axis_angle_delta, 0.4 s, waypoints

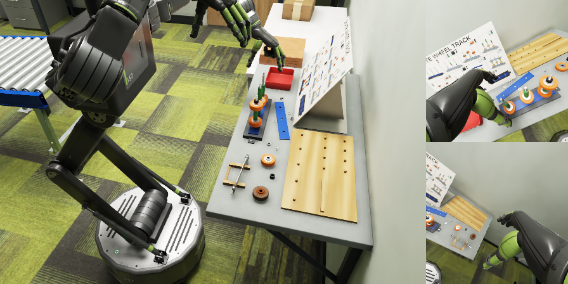R 405 -134 1282, 0 0 -100, 100 0 0, 96, tips 15 -12 123, 21 106 124, 4 106 125, -13 107 122, -28 104 102. L 459 283 986, 0 -26 -97, -100 0 0, 96, tips 15 12 123, 24 -105 124, 6 -100 126, -10 -40 66, -22 -39 60. Base. Camera 595 -816 1599, -22 71 -67, 96 27 -3

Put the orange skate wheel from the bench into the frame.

right position: 0.0 0.0 0.0
left position: 0.1 -1.7 0.2; rotation: 0.87 0.48 0.00 0.5; gripper: 8.1; thumb: 0.0 -1.2 0.2; index: 0.0 1.3 0.1; middle: 0.1 0.5 0.0; ring: 0.0 0.0 0.0; little: 0.0 0.0 -0.1
base: 0.0 0.0 0.0
